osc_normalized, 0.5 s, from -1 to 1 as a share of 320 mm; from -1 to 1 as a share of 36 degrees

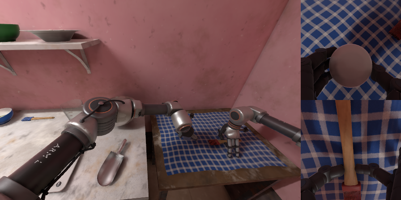R 520 -503 20, 0 0 -100, -100 0 0, 16, tips 0 -19 129, 23 89 140, 0 14 130, -23 86 141. L 556 -270 78, 34 -40 -85, -76 -65 0, 57, tips 0 37 145, 23 -32 147, 0 -38 147, -23 -32 146. Base. Head -5 34. Camera 139 -8 621, 83 -7 -55, -8 -100 0

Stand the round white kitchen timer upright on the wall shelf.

[-0.009, 0.017, 0.158, 0.000, 0.000, 0.000, 0.99, 0.000, 0.000, 0.000, 0.000, 0.000, 0.000, 0.000, 0.000, 0.000, 0.000, -0.016, 0.006, -0.048, 0.219, 0.215, -0.001, 0.000, 0.190, 0.33, 0.000, 0.000, 0.000, 0.000, 0.000, 0.000, 0.000, 0.000, 0.000, 0.000, 0.000, 0.000, 0.000, 0.000, 0.000, 0.000, 0.000]
